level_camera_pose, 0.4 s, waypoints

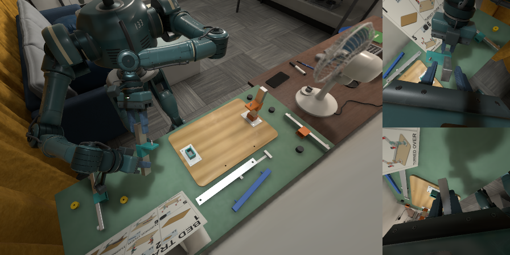R -188 572 227, 42 87 27, -88 32 35, 17. L -192 472 310, 4 77 -64, -88 33 35, 43. Base. Camera 697, -3 83 55, 100 4 0
R453643307542587527412532535017 L452618328504577436412533535043 B500500500

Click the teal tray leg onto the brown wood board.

R453643307542586527412532535000 L452620326504577436412533535043
